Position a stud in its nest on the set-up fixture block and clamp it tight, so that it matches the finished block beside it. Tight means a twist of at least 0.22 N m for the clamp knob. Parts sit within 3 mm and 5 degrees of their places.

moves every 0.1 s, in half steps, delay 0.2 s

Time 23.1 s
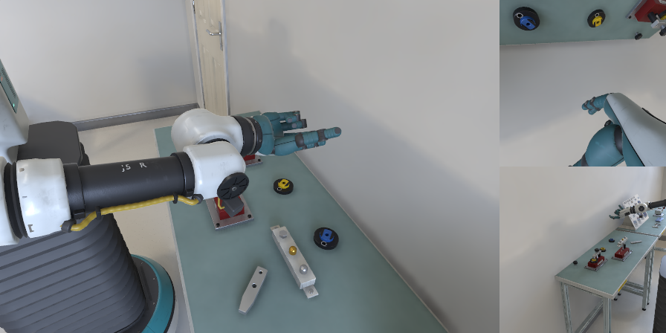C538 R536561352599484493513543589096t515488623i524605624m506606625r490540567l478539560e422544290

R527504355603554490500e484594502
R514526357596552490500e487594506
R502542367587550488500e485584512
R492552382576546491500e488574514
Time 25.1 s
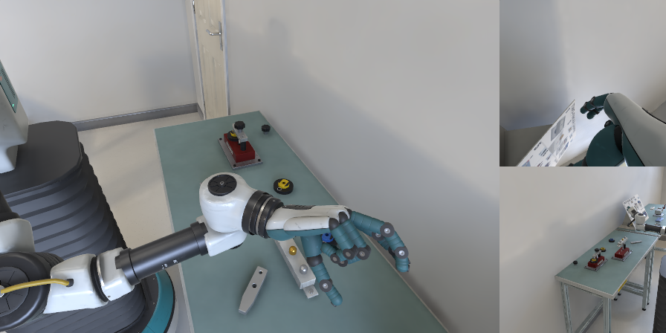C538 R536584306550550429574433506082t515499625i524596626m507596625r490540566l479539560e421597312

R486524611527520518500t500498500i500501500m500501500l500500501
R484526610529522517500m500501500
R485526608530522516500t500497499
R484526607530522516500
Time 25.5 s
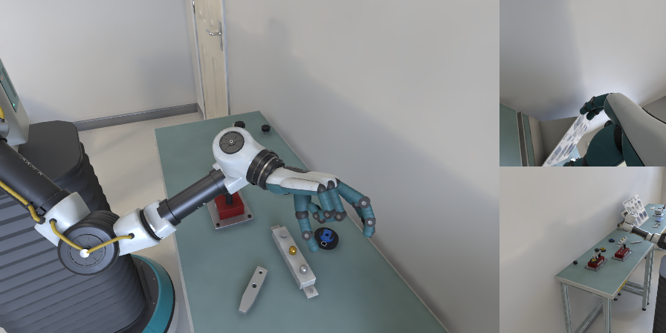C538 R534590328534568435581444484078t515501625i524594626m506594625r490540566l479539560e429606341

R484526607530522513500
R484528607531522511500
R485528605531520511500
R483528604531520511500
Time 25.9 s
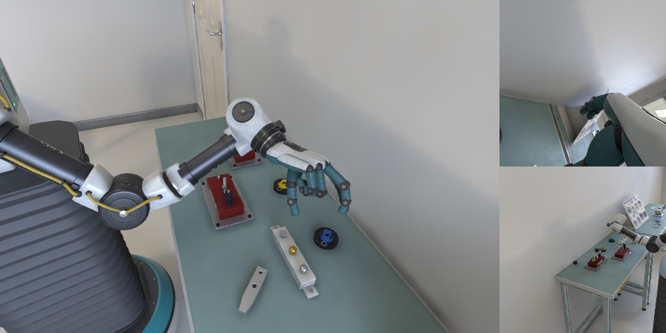C538 R531597350518583447581457461080t515500624i524594626m506594625r490540566l479539560e434603364

R484530603532522509500
R484532603533522508500
R484534603534522506500
R483536601533520505500
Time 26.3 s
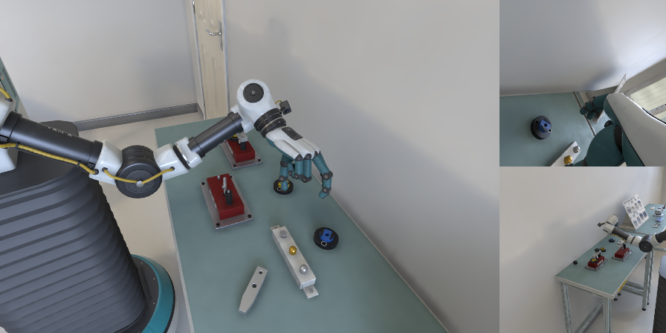C538 R528604371506593464576472442080t515499624i524594626m506594625r490540566l479539560e436597380

R482538599532520502500
R483538590531520501500
R487536578528518502500
R488536564525514502500
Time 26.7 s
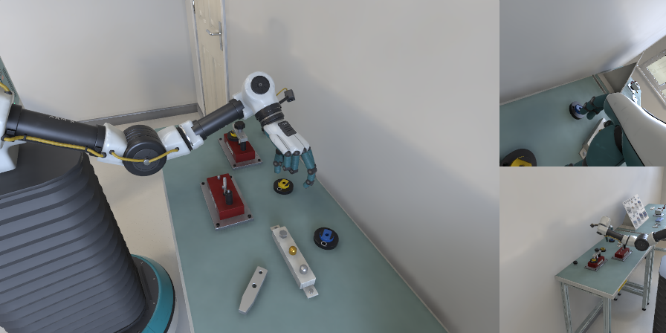C538 R526612391501599485568488427080t515499624i524594626m506594625r490540566l479539560e436591390

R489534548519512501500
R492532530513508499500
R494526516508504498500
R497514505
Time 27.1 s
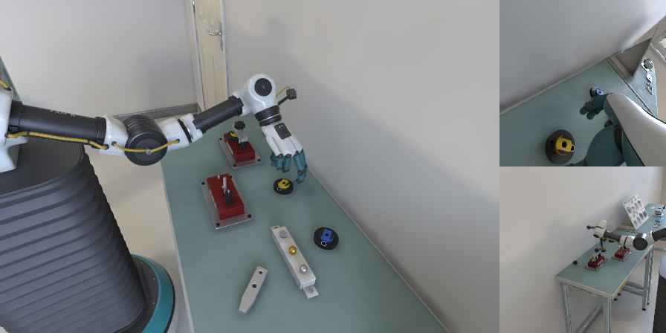C538 R524620402500600498561499421080t515499624i524594626m506594625r490540566l479539560e435589394

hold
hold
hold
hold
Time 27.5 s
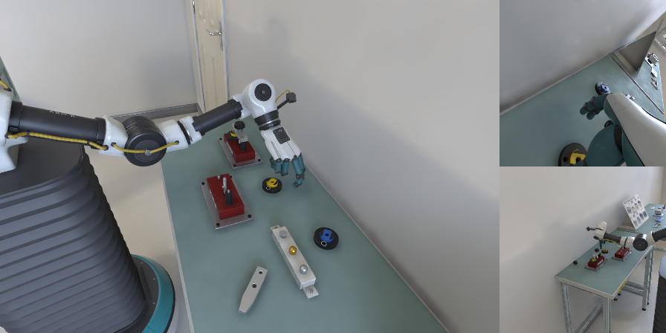C538 R524622402500600500561500421080t515499624i524594626m506594625r490540566l479539560e434589394

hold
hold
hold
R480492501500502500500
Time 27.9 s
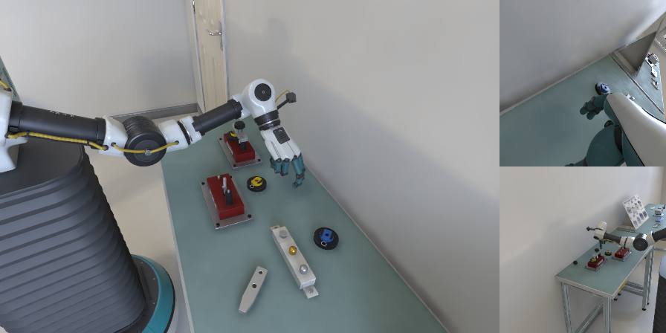C538 R524622402500600500561500421080t515499624i524594626m506594625r490540566l479539560e434589394

R462488503500504500500
R441484509500506500500
R431482509500506500500
R430486508500506500500
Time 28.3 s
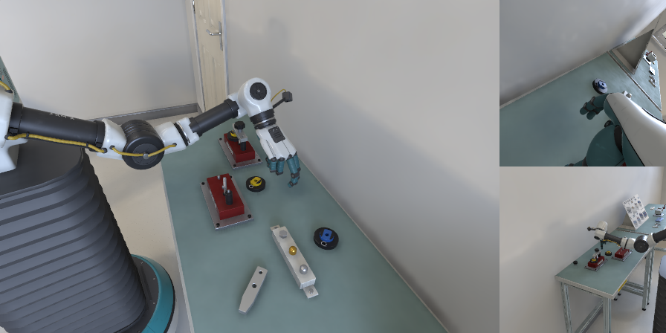C538 R518621403500600500559500419080t515499624i524594626m506594625r490540566l479539560e431594395

R441494506500506500500
R459506504
R479516503
R490514501
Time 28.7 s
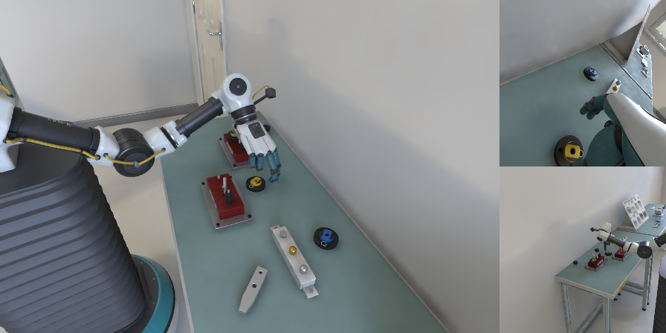C538 R507620404501600500556500417080t515499624i524594626m506594625r490540566l479539560e423600396

hold
hold
hold
R494510501t500506500i500496500m500495500
R491524499499500502500
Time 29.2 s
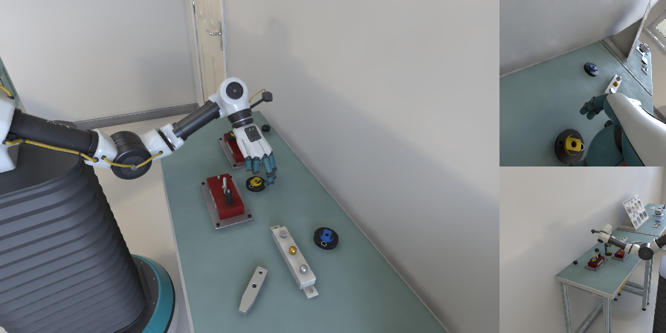C538 R506622404500600500556500417080t515499624i524594626m506594625r490540566l479539560e422601396

R488532499m500495500
R488528499t500505500i500496500m500495500
R490522501t500505500i500496500m500495500
R493518500t500505500m500495500
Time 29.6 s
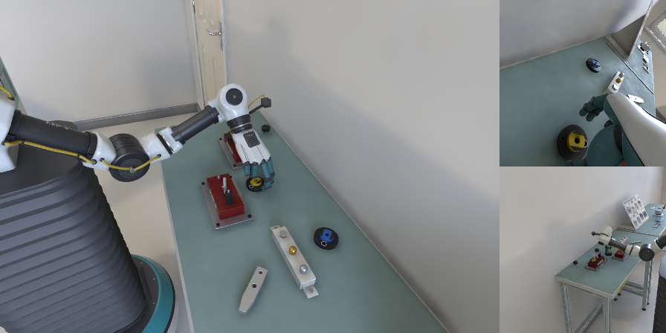C538 R505628404499600500556500417069t515506624i524590626m506589625r490540566l479539560e420604395

R497512501t500505500i500496500m500495500
R499508502t500505500i500496500m500495500
Rt500504500i500496500m500495500
Rt500499500i500496500m500495500
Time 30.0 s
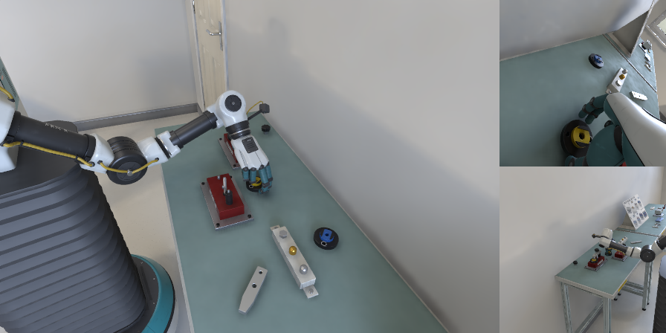C538 R504631404499600500556500417057t515511624i523585626m506582625r490540566l479539560e419605395

Ri500496500m500499500
Ri500495500
Ri500495500
Ri500495500
Rt500506500i500497499m500497499l500500499
Rt501517499i499493499m500492499r500500498l500500497
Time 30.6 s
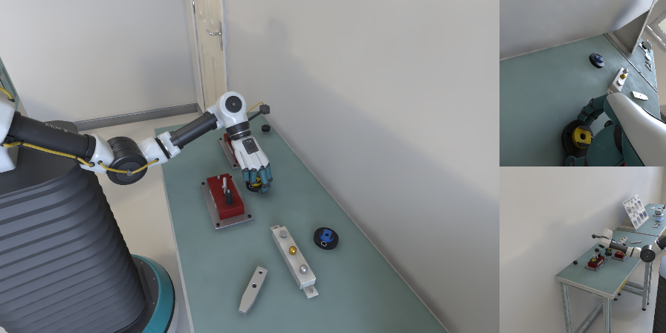C538 R504631404499600500556500417055t515510624i524578626m506580625r490540566l479539560e419605395

R497498501t502526496i499489498m500488497r500500497l501500497
Rt502527495i499487498m500488497r500500497
Rt502527495i499485498m500486497r500500497l501501497
Rr500500497
hold
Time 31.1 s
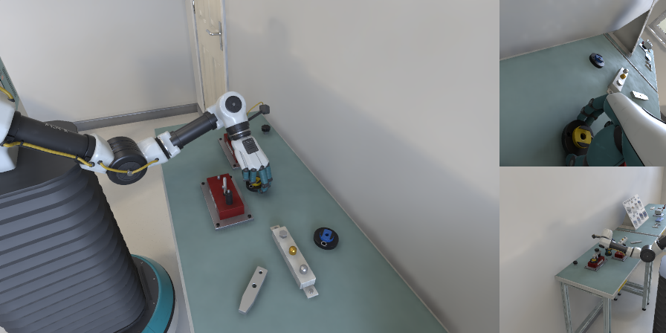C538 R504632404499600500556500417050t515513624i524578625m506579625r490540563l479539557e419605395

R498498499r500500497l500500498
hold
R498498499
Rr500501498l500501498
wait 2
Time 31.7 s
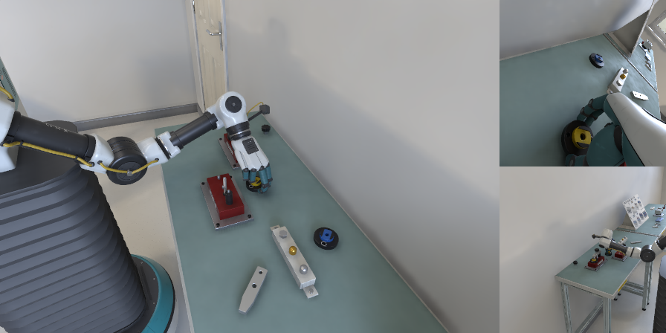C538 R504631404499600500556500417050t515512625i524577626m506578625r490541558l478541552e419605395

R498480499i498487498r500501499l500501499
R498464499
R500448500
R496448502r500501499
R496464502
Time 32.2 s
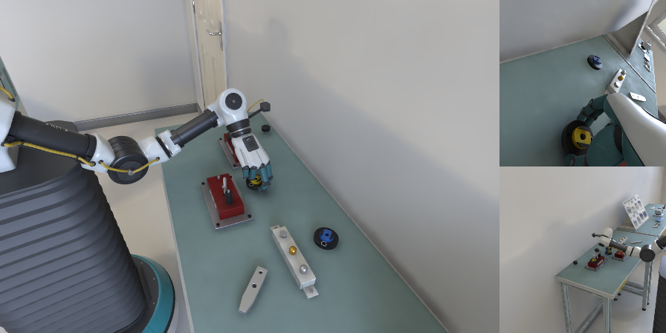C538 R505627404499600500556500417050t515513625i524577626m506578626r490542557l478542551e420604395

hold
R497492501
hold
hold
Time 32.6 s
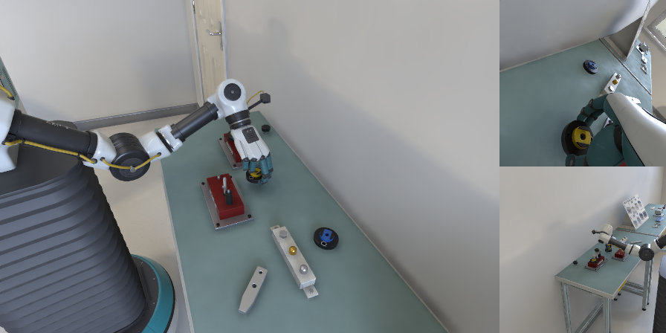C538 R505623404499600500556500417050t515513625i524577626m506578626r490542556l478542551e421603396

hold
hold
R496494502
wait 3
R497490501
R497478501e503482499
R497462501e501464498
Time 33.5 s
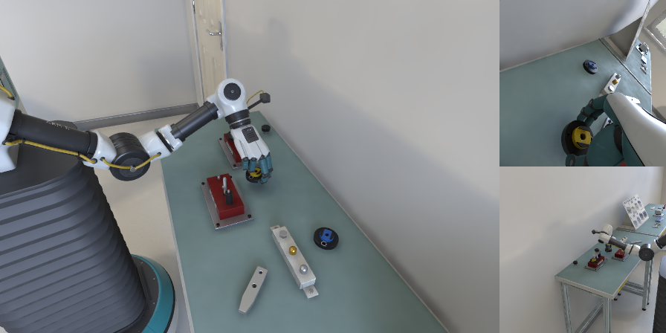C538 R504623404499600500556500417050t515513625i524577626m506578626r490542556l478542551e421602396

R497444501501500498500e501446498
R497438501e501440498
R497438501e503440499
R497444501t501527494r499501499e501444498
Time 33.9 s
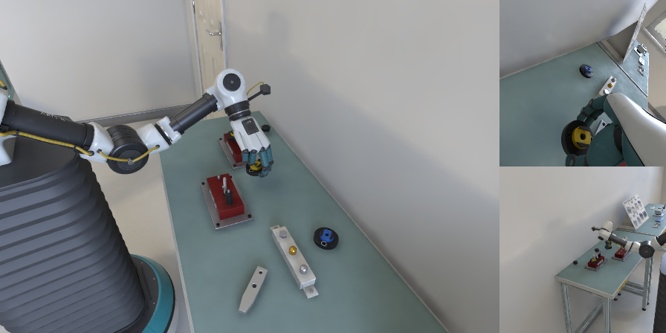C538 R504614404500600500556500417050t515513625i524577626m506578626r490542556l478542551e421594396

R497452501e501448498
R497456501e499450497
R497454501e499450497
R497452501e501448498
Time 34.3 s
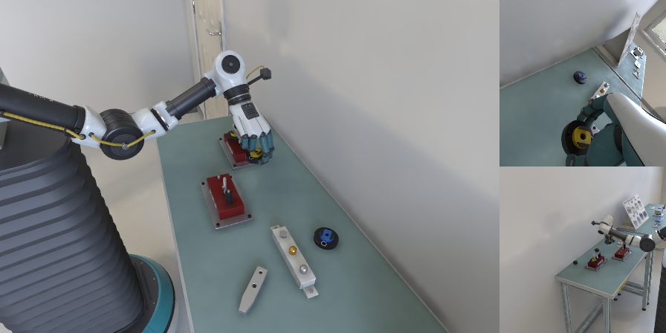C538 R504604404500600500556500417050t515513624i524577626m506578626r490543556l478542551e421584396

R497450501e501448498
R497454501e501450498
R497462501e499454497
R496478499e499470497
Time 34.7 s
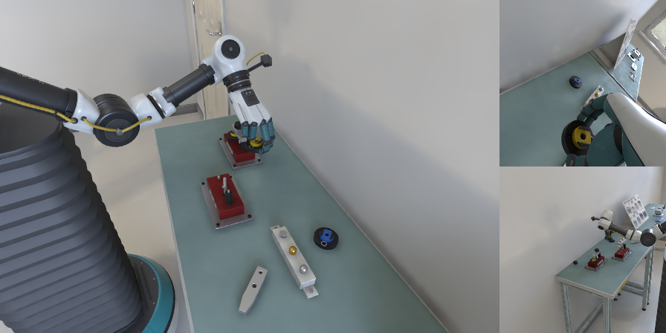C538 R505595404500600500556500417050t515513624i524577626m506578626r490543556l478542551e421574396

hold
hold
hold
hold
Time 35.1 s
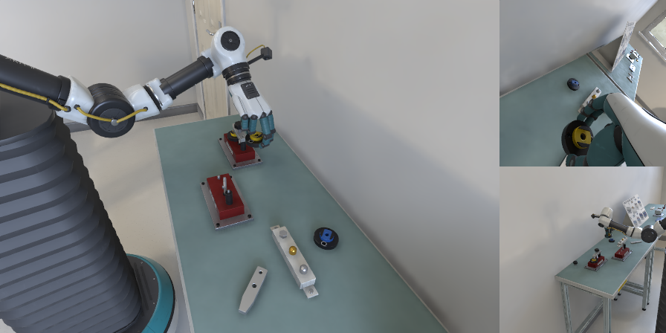C538 R504594404500600500556500417050t515513624i524577626m506578626r490543556l478542551e420570395

hold
hold
B498498505
B494494514
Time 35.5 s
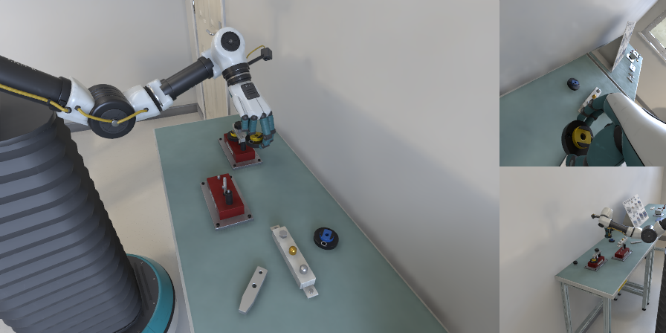C538 R504594404500600500556500417050t515513624i524577626m506578626r490543556l478542551e420570395

B490489524
R495494497500500500500 B487485533
B483481542
R498494499 B480477550
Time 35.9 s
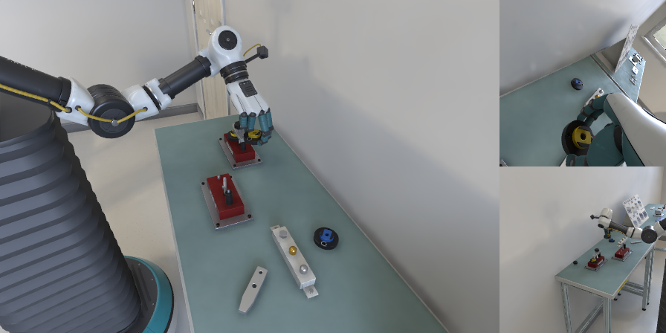C538 R502593409500600500561500421050t515513624i524577626m506578626r490543556l478542551e418571394

B477473558
B475471564
B473468570
B471465576
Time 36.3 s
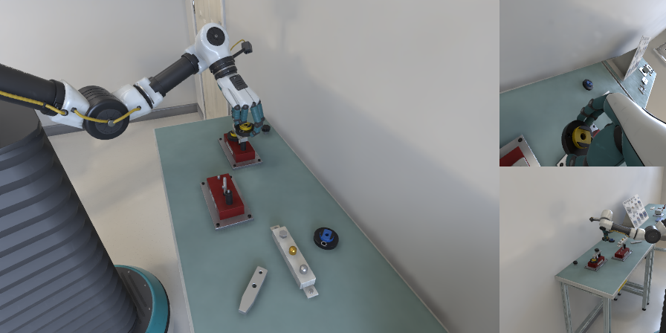C538 R495593420500600500573500432050t515513624i524577626m506578626r490543556l478542551e415570392

B470463579
B469462582
B468461583
B468461583
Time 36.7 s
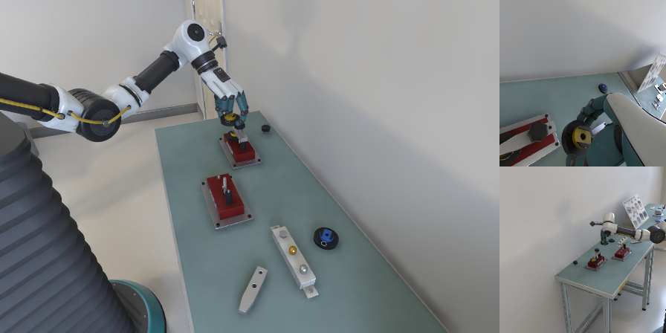C538 R483593434500600500587500451050t515513624i524577626m506578626r490543556l478542551e411570388

B468461584
B469462581
B470464578
B471465575
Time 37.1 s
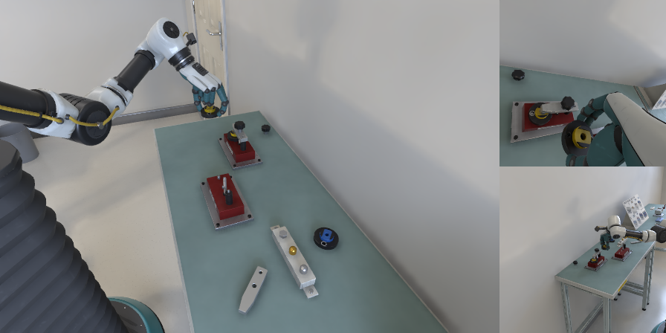C538 R467593444500600500596500473050t515513624i524577626m506578626r490543556l478542551e408570383

B473468569
B476471563
B478474557
B481477549
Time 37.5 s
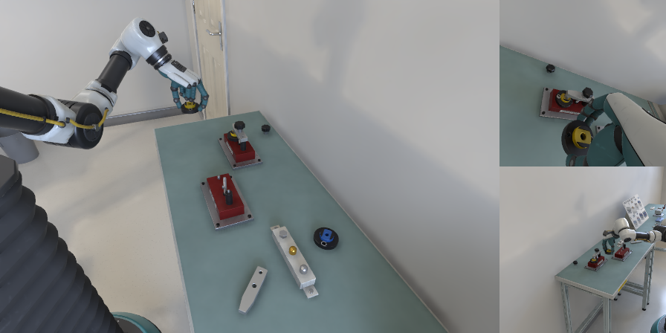C538 R452593450500600500600500493050t515513624i524577626m506578626r490543556l478542551e407570379

B484482540
B488486531
B491490522
B495495512
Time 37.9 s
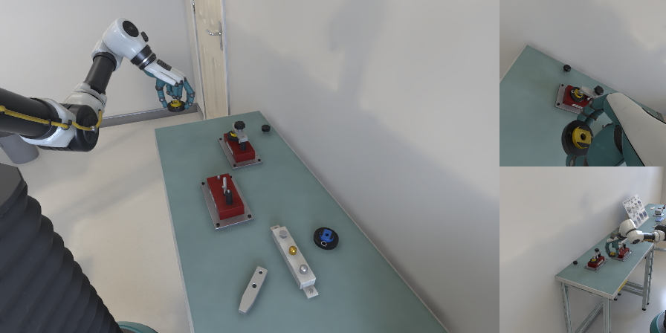C538 R442593453500600500600500506050t515513624i524577626m506578626r490543556l478542551e406570376

hold
hold
hold
hold
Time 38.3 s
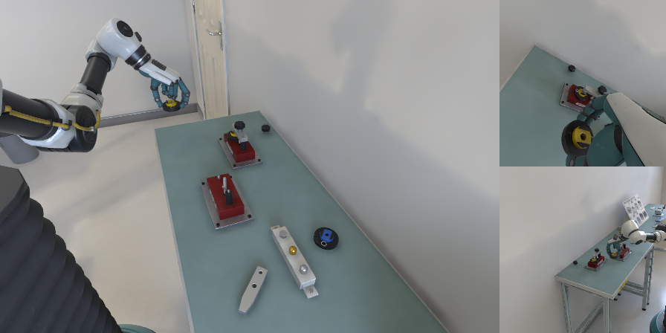C538 R440593453500600500600500508050t515513624i524577626m506578626r490543556l478542551e406570375

hold
hold
hold
hold
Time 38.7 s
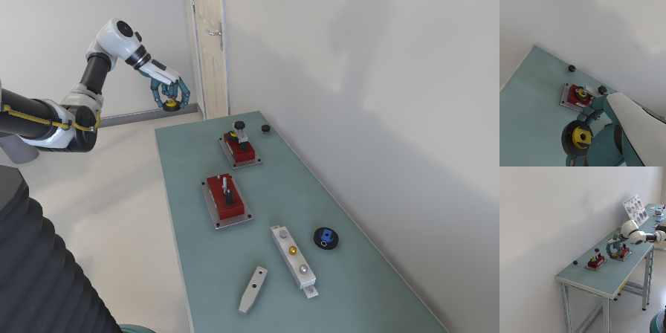C538 R440593453500600500600500508050t515513624i524577626m506578626r490543556l478542551e406570375

hold
R511496495500484500500
R524500492500470500500
R534502489500460500500
R533502486500460500500
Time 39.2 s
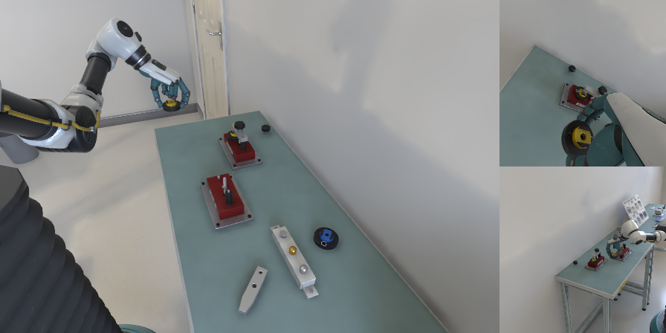C538 R441594453500600499599500514050t515513624i524577626m506578626r490543556l478542551e408573373

R530502484502458501500i499487498m499486496
R528502483503458499500
R528502480501458498500
R526502479500460500500
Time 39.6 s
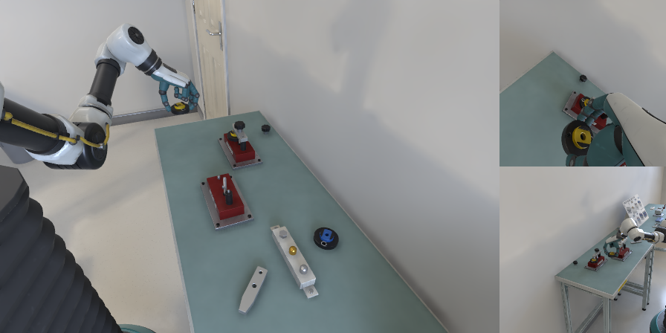C538 R448595450499600499591501541050t515513624i524577626m506578626r490543556l478542551e414579367

R527502477500460500500
R526502476500458500500
R524504475500458500500
R524502475500458500500
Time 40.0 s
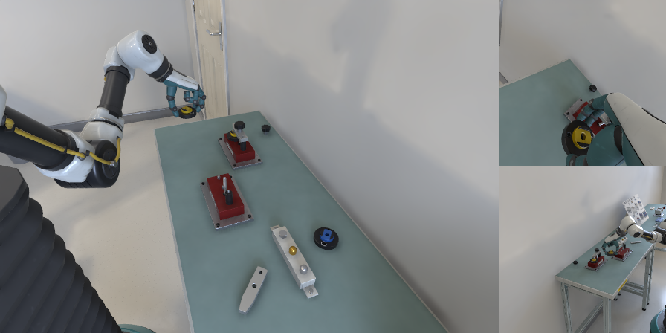C538 R453597446500600500577500564050t515513624i524577626m506578626r490543556l478542551e422585359

R523502472502460501500
R523502472502460501500
R522504471500460500500
R521502473500458500500
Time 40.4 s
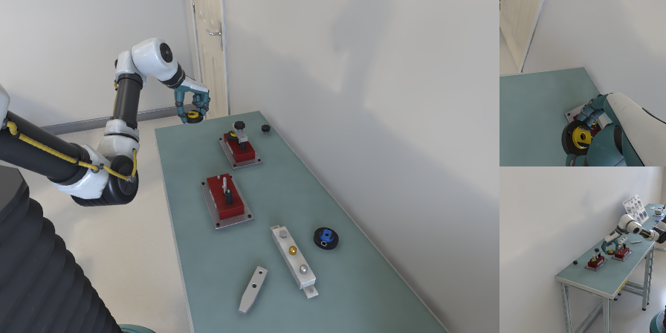C538 R458598442500600500556500583050t515513624i524577626m506578626r490543556l478542551e434588351

R519502472500458500500
R518502469502458501500
R518502469502460501500
R518502469500460500500
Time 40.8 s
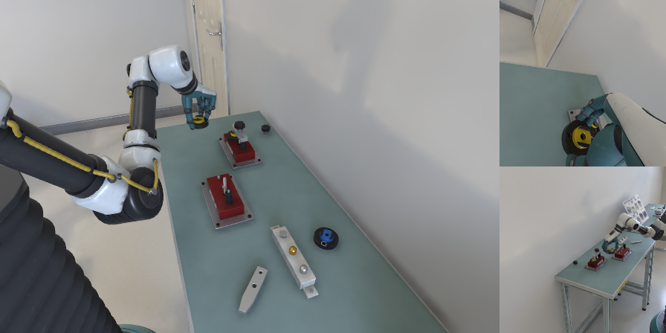C538 R463600436500600499530500595050t515513624i524577626m506578626r490543556l478542551e449587341

R518502469500460500500
R517504468499458502500
R517504468501458503500
R516502470502458501500
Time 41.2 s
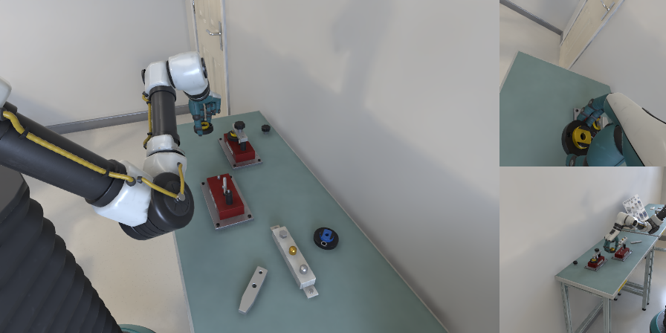C538 R466601431500600500503500600050t515513624i524577626m506578626r490543556l478542551e466580330

R516502470500460500500
R516504470500460500500
R516504470500460500500
R514504468502460501500
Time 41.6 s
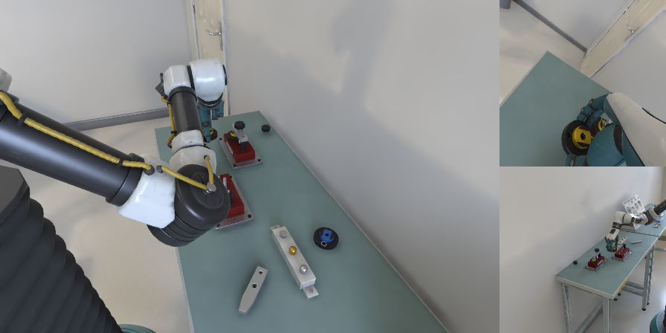C538 R470603424500600500475501597050t515513624i524577626m506578626r490543556l478542551e480568322

R514504468499458502500
R512504467499458502500
R512504467500458500500
R511504469500460500500
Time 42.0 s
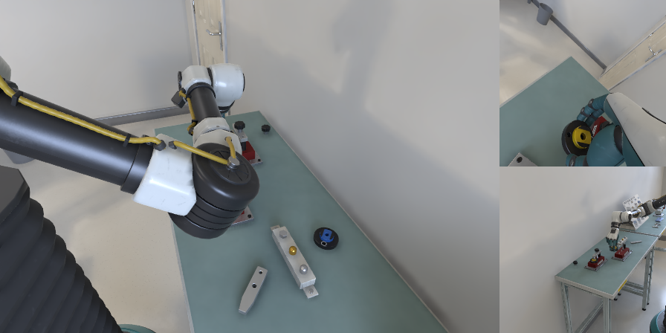C538 R473605418500600499449500586050t515513624i524577626m506578626r490543556l478542551e489556319

R512506467500460500500
R509504468500458500500
R511504466500458500500
R509504468500458500500
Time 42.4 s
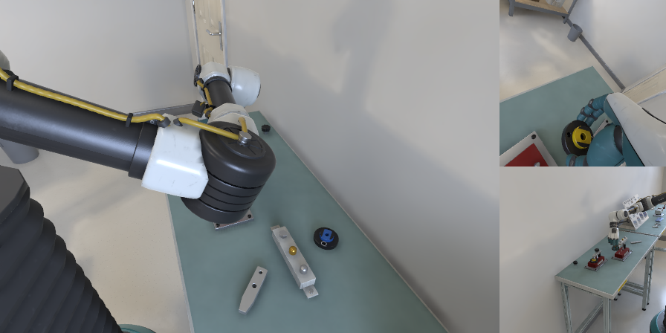C538 R475607412500600500427500569050t515513624i524577626m506578626r490543556l478542551e492549318

R509506468499458502500
R508508467499458502500
R508508467500460500500
R508508467500458500500
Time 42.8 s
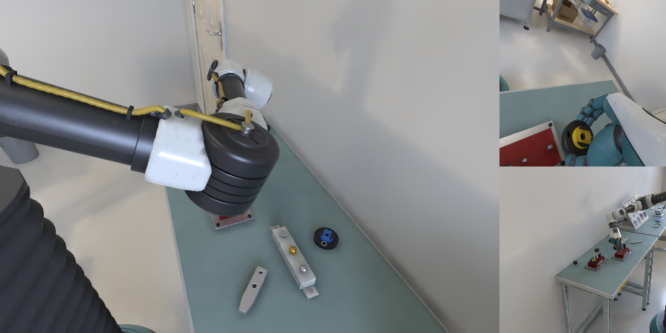C538 R478609406500600500411500545050t515513624i524577626m506578626r490543556l478542551e492550320

R507508468500458500500
R507510468498458499500
R506514470498460499500
R503518473500462500500
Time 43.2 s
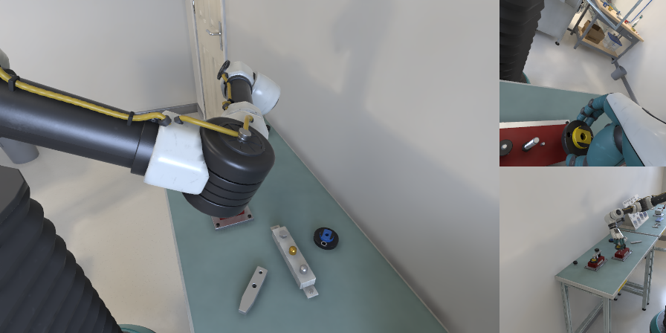C538 R479611400499600500402499519050t515513624i524577626m506578626r490543556l478542551e490553321

R501522484500472500500
R499520490500482500500
R498512496
hold
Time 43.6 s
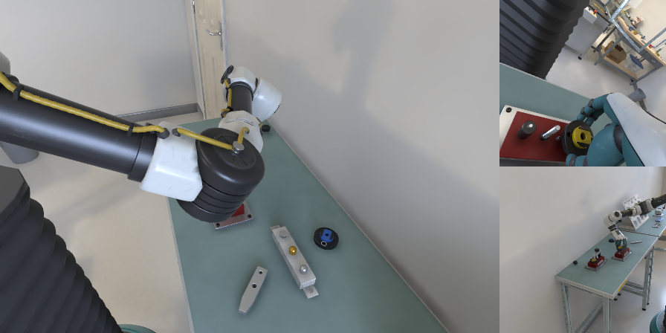C538 R480616395499600500400499496050t515513624i524577626m506578626r490543556l478542551e486559324

hold
hold
R496498499501502498500
R496502499503504499500
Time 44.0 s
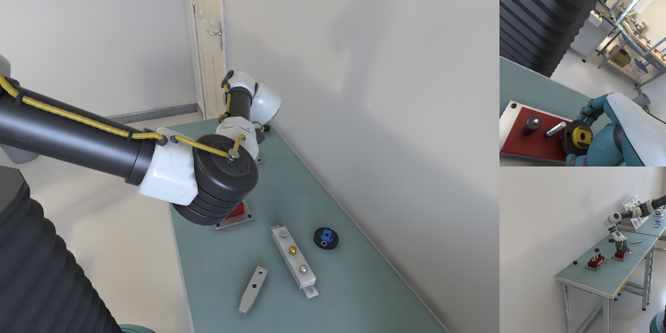C538 R480617395499600500400499494050t515513624i524577626m506578626r490543556l478542551e486560324

R496506499
R497506498
R496506499
R498506499
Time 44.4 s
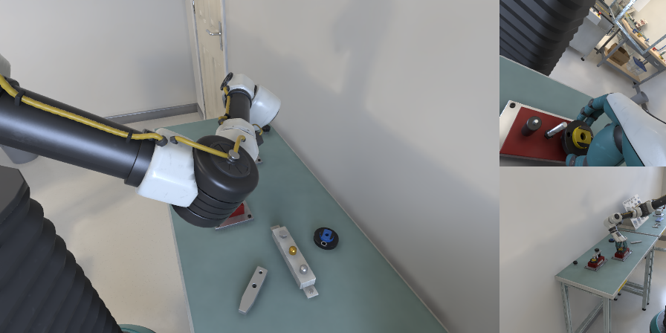C538 R480619395499600501400499496050t515513624i524577626m506578626r490543556l478542551e486560323

R498506499
R498504499
R497504501
R497502501
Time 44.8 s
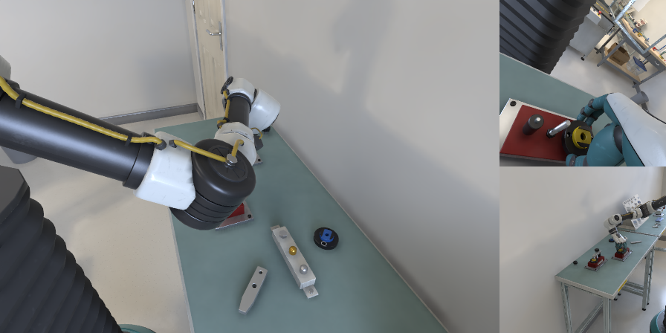C538 R480621395499600501400499496050t515513624i524577626m506578625r490543556l478542551e485562323

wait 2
R498500499t500514499i499493499m501493498
R498498499t501500500i500500501m500499500
R498496499t500498500i500502500m500502500
R498492499t500496500i500504500m499504500
R498478499t500496500i500504500m500504500
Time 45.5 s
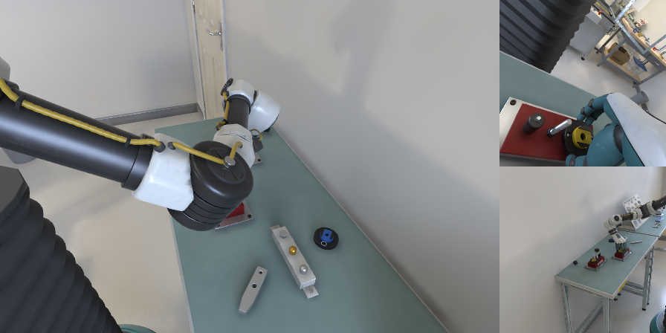C538 R480621395499600501400499496052t515511624i524578626m506579626r490543556l478542551e484562324

R498458499i500503500m500503500
R498434499t500500499i500502500r500499502l500500502
R498422499t500502500i500501499r500498506l501498505
R497424501r500498504l500499503
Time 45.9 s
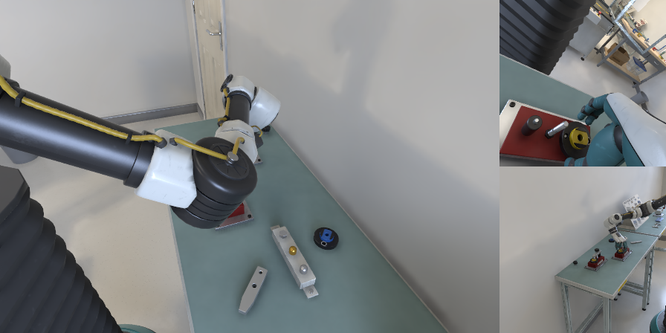C538 R480617395500600501400500496060t515507624i524582626m506583626r490543556l478542551e488557323

R497440501500500500500r500499507l501498505
R498464499t500501500m501500500r500499505l501499504
hold
Rr500500502
